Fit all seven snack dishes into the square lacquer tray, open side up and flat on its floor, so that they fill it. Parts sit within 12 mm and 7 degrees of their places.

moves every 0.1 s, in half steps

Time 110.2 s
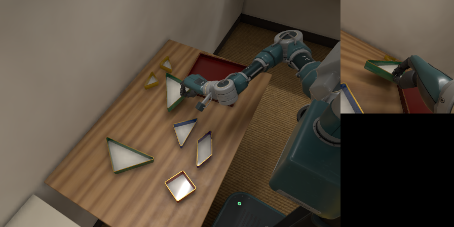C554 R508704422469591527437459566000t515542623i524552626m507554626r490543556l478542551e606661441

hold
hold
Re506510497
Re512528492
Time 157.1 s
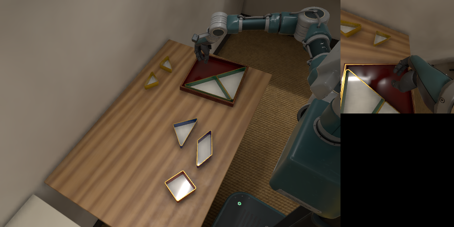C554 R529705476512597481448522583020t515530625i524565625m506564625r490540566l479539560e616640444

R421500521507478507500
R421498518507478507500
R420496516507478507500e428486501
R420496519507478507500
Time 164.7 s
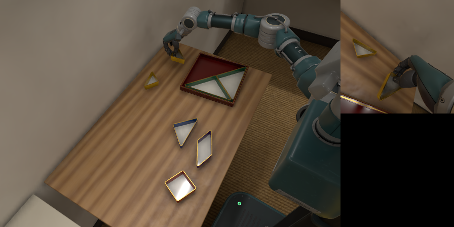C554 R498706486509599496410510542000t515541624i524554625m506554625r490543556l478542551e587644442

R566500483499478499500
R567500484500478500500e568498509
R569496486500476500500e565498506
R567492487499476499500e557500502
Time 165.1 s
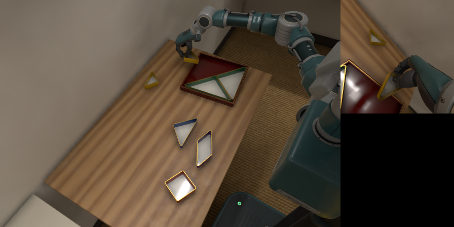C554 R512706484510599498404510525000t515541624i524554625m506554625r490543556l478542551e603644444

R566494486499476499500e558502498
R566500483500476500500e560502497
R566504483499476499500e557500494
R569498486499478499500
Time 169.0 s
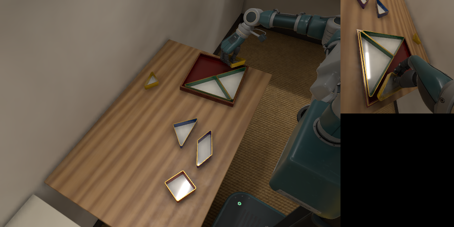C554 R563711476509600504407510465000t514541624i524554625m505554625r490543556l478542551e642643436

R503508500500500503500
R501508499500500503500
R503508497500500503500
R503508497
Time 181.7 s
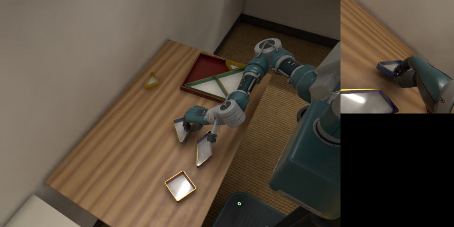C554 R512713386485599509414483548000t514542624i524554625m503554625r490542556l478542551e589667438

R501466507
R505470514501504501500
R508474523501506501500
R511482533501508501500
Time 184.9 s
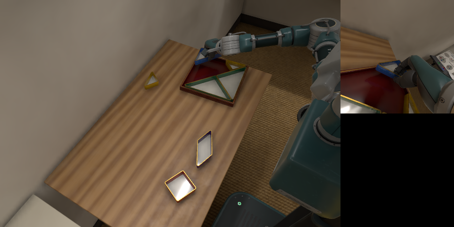C554 R538708481493598516468483593000t512542624i522554625m504555625r490543556l478542551e631648440

R504510507
R501510501
R500506497
R502502496t505528486i498485493m501484491
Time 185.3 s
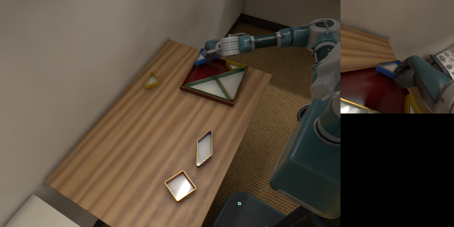C554 R538710482494598516468482593000t512542624i522554625m504555625r490543556l478542551e631649440

hold
hold
R500498497
hold
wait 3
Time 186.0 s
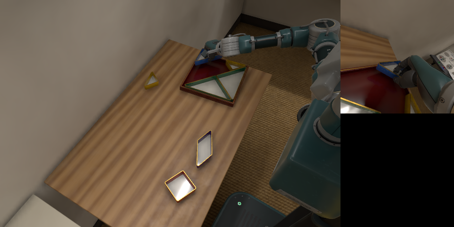C554 R539711482494598516468482593000t513542624i524553625m501554625r490543556l478542551e631649440

hold
hold
Rt506529486i496484493m504484491
R500498497503502500500
R497500497
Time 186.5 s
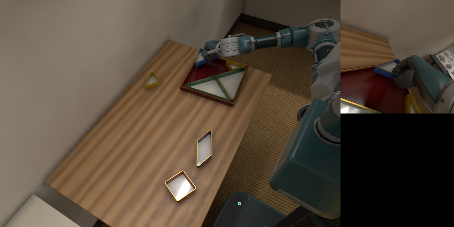C554 R538711482494598517469482593000t514541624i528550624m505555625r490543556l478542551e631649440

R497504497504500502500i492486493m500485491
R497506497506500503500
R499508496506500503500
R499508496506500503500t505530485m496486492
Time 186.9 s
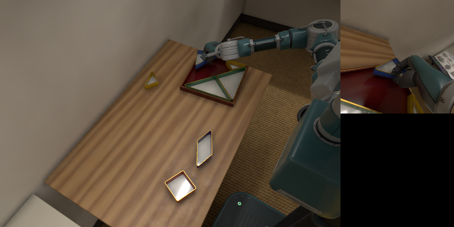C554 R538713482492598521469478593000t514541624i528550624m510556625r490543556l478542551e630650440

R500508494506500503500
R500508494506500503500
R502510496t506530485i492486492m497484491
R500510497
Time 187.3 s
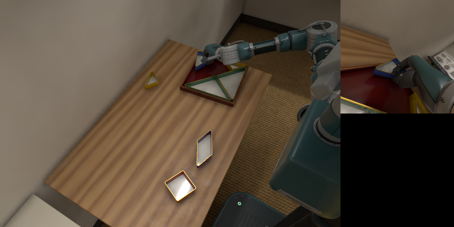C554 R538715481490597523470475592000t513542624i525551624m510556625r490543556l478542551e630651440

R499508499
R499506501t510530485i497487494m495485492
R499508501
R499510501t512530485i497488494m497484491
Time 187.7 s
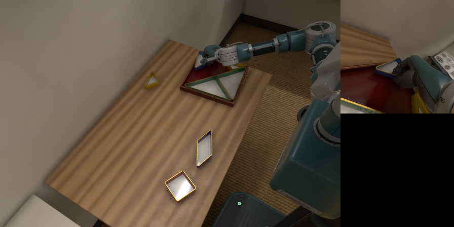C554 R537717482490597523470475592000t512541624i526551624m502555625r490543556l478542551e629652440

R500510500i494486493m502482490
R500508500
R500506500
R499504499i498485493m502486492
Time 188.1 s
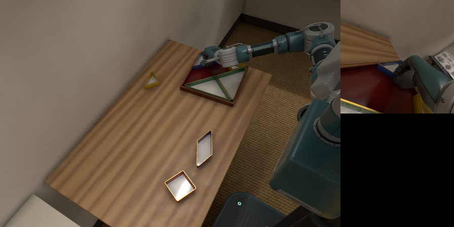C554 R537719483490597523469475592000t513541624i521553625m503553625r490543556l478542551e629653440

R499502499
R499500499
R500500497i501486494m504485491
hold
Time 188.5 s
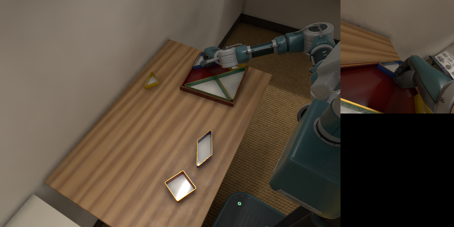C554 R537720483490597523469475592000t513541624i521554625m503554625r490543556l478542551e629653440

hold
Rt509530485i498484492m501485491
hold
Rm500486491
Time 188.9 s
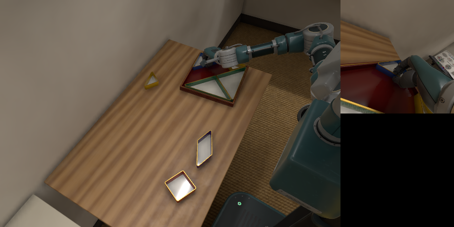C554 R537720483490597523470475592000t516541624i524553625m509553625r490543556l478542551e629653440

Rt507530485i495484492m497488493
hold
Ri494483492m502485491
Rt506531485i492482491m500487492
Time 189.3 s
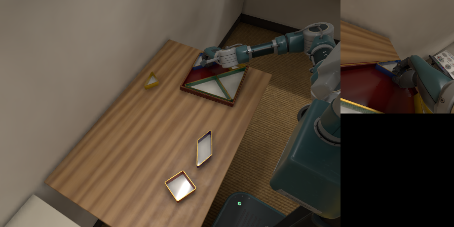C554 R537720483490597523470475592000t516541625i527552625m506553625r490543556l478542551e629653440

hold
R499498499500500500500
R500496500499500499500i496484492m496489494
R503496500496500498500
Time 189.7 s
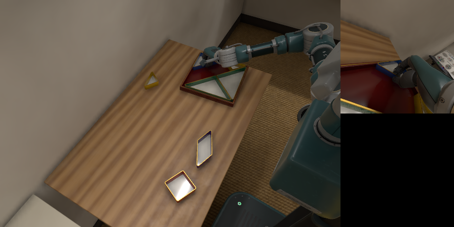C554 R537720483491597522470476592000t516540625i526552625m508553624r490543556l478542551e628653440

R501498501496500498500
R500498500496500498500i492483490m498488493
R499498499496500498500
R500498500496500498500
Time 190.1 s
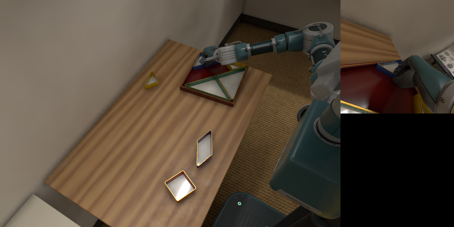C554 R537720483493598518469480593000t515541625i521553624m505553624r490543556l478542551e628652440

R503496500t508531484i498486493m500487492
R504496499
hold
Rt505531485i496484493m497489494
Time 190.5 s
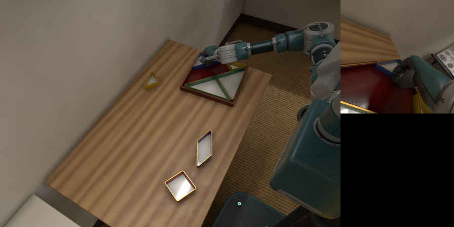C554 R538720483493598518469481593000t517541624i525553624m509553624r490543556l478542551e628652440

hold
Ri493483492
Rt502517494i493491496m500494497
Rt500501500i499500500m503500500
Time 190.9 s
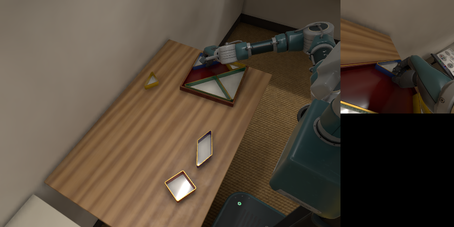C554 R538720483493598518469481593000t517540625i526553625m505554625r490543556l478542551e628652440

Rt500500499i500502500m503501500
Rt500499500i501502500m501502500
Rt500499499i500503499m501502499
Rt500499500i500503500m501503500
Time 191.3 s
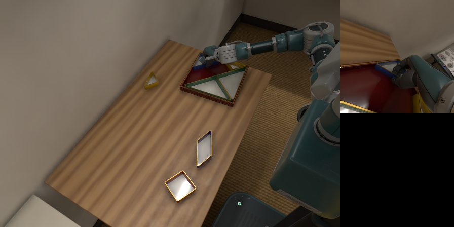C554 R538720483493598518469481593003t517537625i527555624m508556624r490543556l478542551e628652440

Rt499492499i500509500m500508500r500498503l500499503
Rt498492499i499507501m499507501r500497504
Rt498494500i498505501r500498506l501498506
Rt499498500i497501501r500500504l501499503
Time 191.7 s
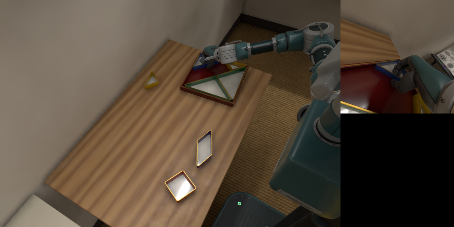C554 R538720483493598518469481593018t515530624i526563625m507563625r490540561l478540555e628652440

Ri498500500m499500500r500500503
Ri499500500m499500500r500500502l500500502
Rr500500502
Rr500500502
Rr500500502l500500502
R500496497
R500490497
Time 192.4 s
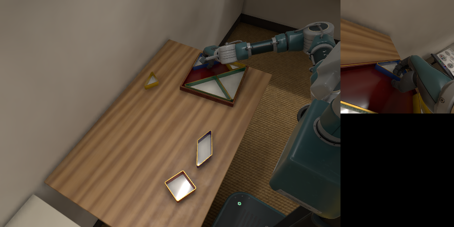C554 R538720483493598518469481593018t515530624i524563626m506563625r490540565l478540559e628652440

R500482497r500500501l501499501
R500472497
R499466499
R497464497e501486501
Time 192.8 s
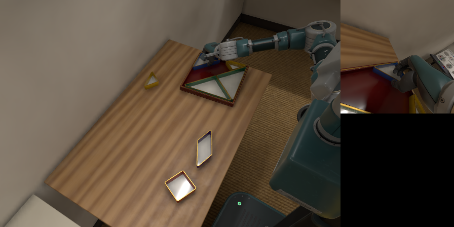C554 R538714483493598518470481593018t515530624i524563626m506563625r490540566l479539560e629651440

R499470496e501486501
R502478496
R502488496
hold
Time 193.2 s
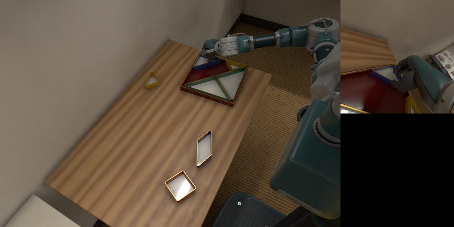C554 R537710483493598518469481593018t515530624i524563626m506563625r490540566l479539560e630649440

hold
hold
R499494493t500499500i500502500m500502500
R498490486
R497486476500496500500m500501500
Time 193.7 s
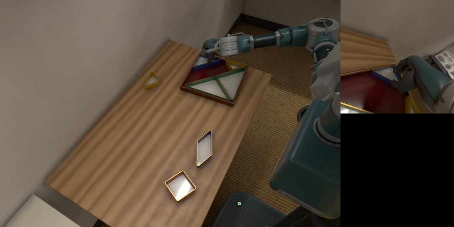C554 R537709482493598518469481593020t515530624i524564626m506564625r490540566l479539560e630649440

R493484466499492499500
R487484450499488496500
R480484434499482496500
R476488424499476496500
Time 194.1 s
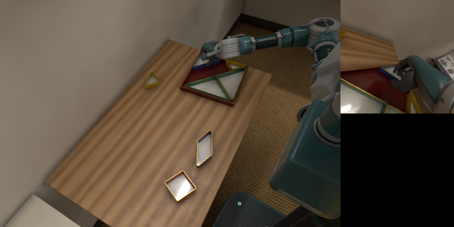C554 R534706472493598516460482590020t515529624i524565626m506564625r490540566l479539560e630648440

R478492420499474496500
R478496417497472494500
R478496417497472494500
R477496416497472494500e484500504
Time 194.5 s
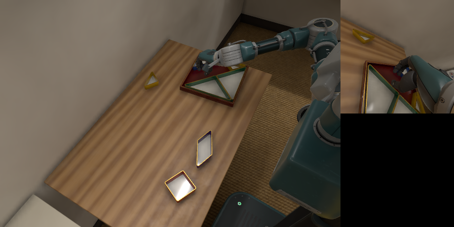C554 R529704454494599514442485580020t515529624i524565626m506564625r490540566l479539560e629649441

R477498413497470494500e483498505
R479500416497470494500e479502503
R482500419499472493500e477504505
R479498418497472494500
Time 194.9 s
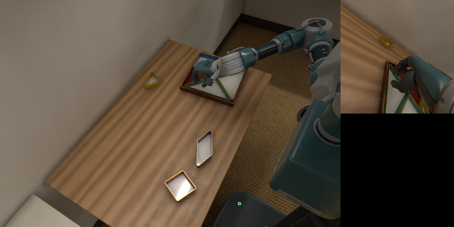C554 R525705436496599512425489566020t515529624i524565626m506564625r490540566l479539560e624649442

R475498417497472494500
R477498416499472496500
R478498414499472496500
R477500413497470494500
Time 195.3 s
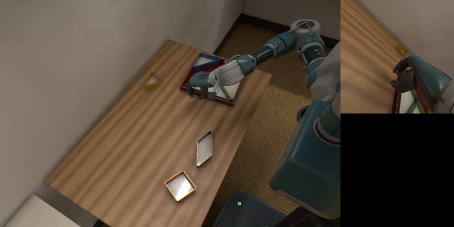C554 R520704418498599510413493549020t515529624i524565626m506564625r490540566l479539560e615652443

R477500413497470494500e448506502
R477500416497472494500e445502502
R477500418497472494500e441504497
R477502416497472494500e438510495
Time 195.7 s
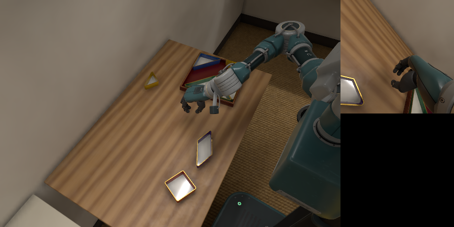C554 R515705400500600508404498528020t515529624i524565626m506564625r490540566l479539560e602653443

R474500413497472494500e434510493
R472500414497472494500e430508489
R472500417499472496500e430504486
R477502418499470496500
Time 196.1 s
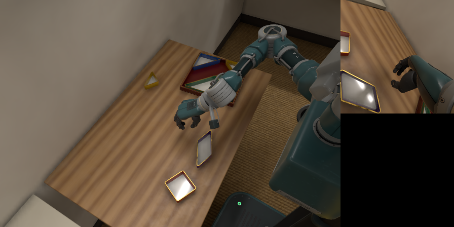C554 R509705382503600507400502507020t515529624i524565626m506564625r490540566l479539560e586655440

R479502421497472494500
R481500420497472494500
R479500418497472494500
R477500416499472496500
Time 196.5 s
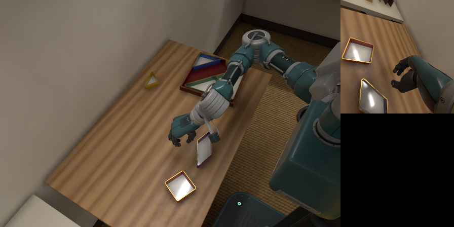C554 R504705364506600506401507486020t515529624i524565626m506564625r490540566l479539560e571656435

R474498413499472496500e429496464
R474498413497470494500
R474498415497472494500
R475500417497472494500
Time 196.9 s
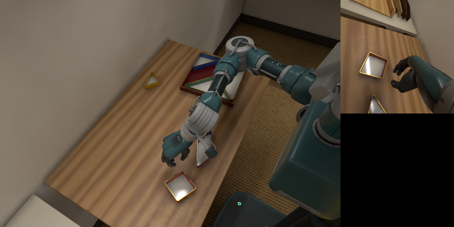C554 R499705346509599507407511464020t515529624i524565626m506564625r490540566l479539560e555656426

R475500417499474496500
R478506425499476496500
R481512436497480497500
R486520453499488499500
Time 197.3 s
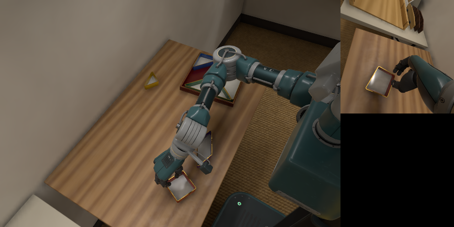C554 R494707330512599508416514448020t515529624i524565626m506564625r490540566l479539560e544657415

R491528467500492500500
R497530479
R501526486e496512490
R502518493e499504496
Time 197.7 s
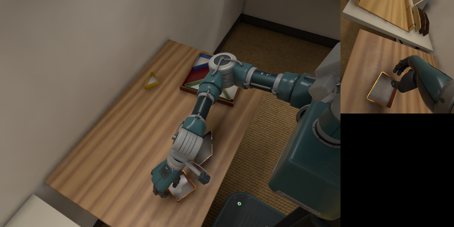C554 R492713325512599508418514445020t515529624i524565626m506564625r490540566l479539560e541660411

R503512494
R502506496
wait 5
R501500499
hold
hold
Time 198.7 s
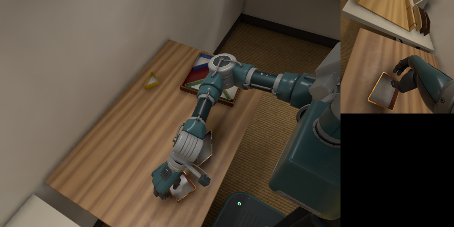C554 R492714325511599508418514445020t515529624i524565626m506564625r490540566l479539560e541661410

R501502499
R503506500
R503508500
R501510499
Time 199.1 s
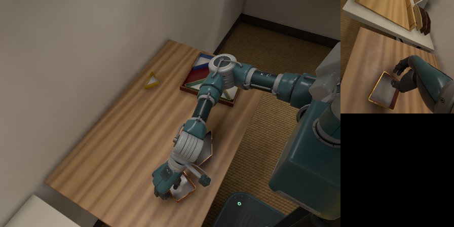C554 R493716325511599508418514445020t515529624i524565626m506564625r490540566l479539560e542662410

R501512499
R503512500
R503510500499500499500
R503510497
